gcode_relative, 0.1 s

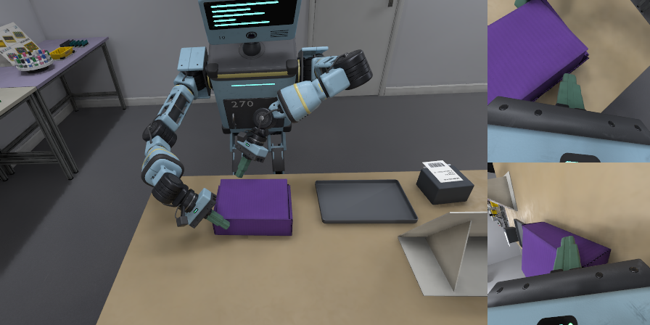R 678 -86 64, 9 75 -66, 24 -66 -71, 0. L 490 -48 112, 37 -44 -82, -78 -63 -1, 0. Base. Camera 1321 47 782, -80 -8 -60, -5 100 -6

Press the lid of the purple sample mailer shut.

T1 G91 G1 X0.0 Y0.0 Z0.0 A0.0 B0.0 C0.0 S0.3
T2 G91 G1 X8.9 Y0.0 Z10.7
